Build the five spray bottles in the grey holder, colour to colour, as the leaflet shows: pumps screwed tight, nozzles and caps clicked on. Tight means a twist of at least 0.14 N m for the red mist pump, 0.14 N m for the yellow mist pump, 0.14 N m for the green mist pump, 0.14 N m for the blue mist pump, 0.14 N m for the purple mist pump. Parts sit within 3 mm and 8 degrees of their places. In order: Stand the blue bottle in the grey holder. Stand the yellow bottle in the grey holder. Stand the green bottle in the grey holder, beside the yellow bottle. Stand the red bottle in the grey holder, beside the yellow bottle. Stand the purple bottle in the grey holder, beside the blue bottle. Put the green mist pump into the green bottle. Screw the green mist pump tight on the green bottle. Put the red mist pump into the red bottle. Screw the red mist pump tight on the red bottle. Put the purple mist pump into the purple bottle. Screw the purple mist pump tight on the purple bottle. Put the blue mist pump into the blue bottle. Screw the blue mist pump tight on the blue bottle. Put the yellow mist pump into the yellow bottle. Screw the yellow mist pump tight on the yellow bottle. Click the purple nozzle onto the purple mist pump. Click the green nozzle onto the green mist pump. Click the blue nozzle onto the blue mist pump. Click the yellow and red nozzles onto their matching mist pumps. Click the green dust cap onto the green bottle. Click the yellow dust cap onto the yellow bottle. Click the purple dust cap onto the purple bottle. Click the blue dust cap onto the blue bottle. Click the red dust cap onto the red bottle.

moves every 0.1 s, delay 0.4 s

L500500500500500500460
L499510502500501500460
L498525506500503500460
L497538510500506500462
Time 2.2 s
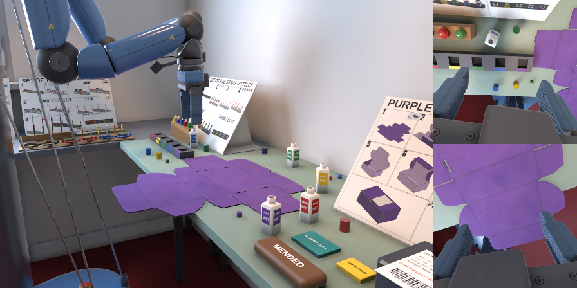C514 R484543490500600500532500405094e412503460 L479529593500600500532500405094e406495571

L497545512500508500500
L496548512500508500500
L496548512500509499500
L497544511500508499500
L498538508500506499500
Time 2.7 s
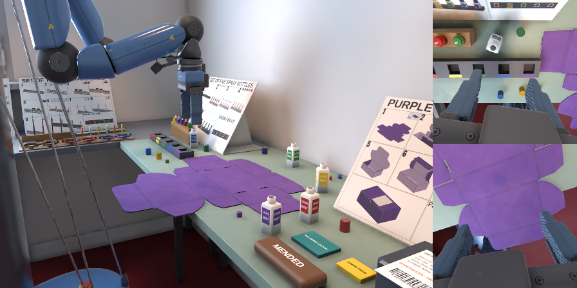C514 R484543490500600500532500405094e412503460 L478542596500600500526500403054e404496571

L499525505
L499510502501501500500
hold
hold
L500502500
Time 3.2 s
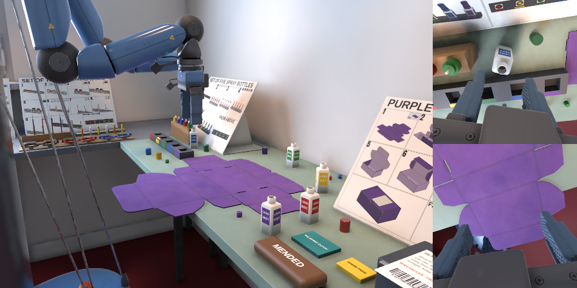C514 R484543490500600500532500405094e412503460 L476566602500600499512499401052e403497572

L501513501500503500500
L502524502500505500500
L502526502
L501521501
L500512500
